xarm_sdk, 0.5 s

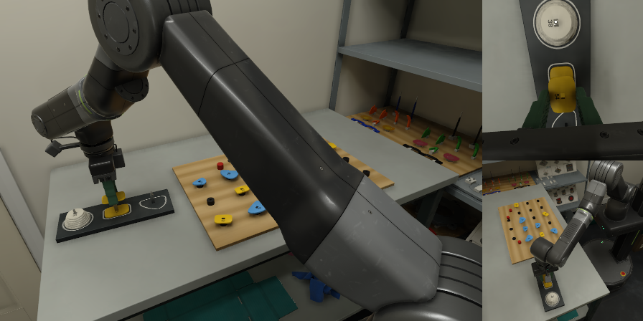R 641 327 65, 0 0 -100, 100 0 0, 35. Base. Camera -32 250 519, 80 -31 -52, -37 -93 -2
arm.set_servo_cartesian([640.9, 326.6, 65.4, 179.8, -0.1, 90.0])
arm.set_gripper_position(272)
base.move(0.0, 0.0, 0.0)

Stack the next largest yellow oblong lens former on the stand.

arm.set_servo_cartesian([640.9, 326.7, 47.8, 179.8, 0.0, 89.5])
arm.set_gripper_position(234)
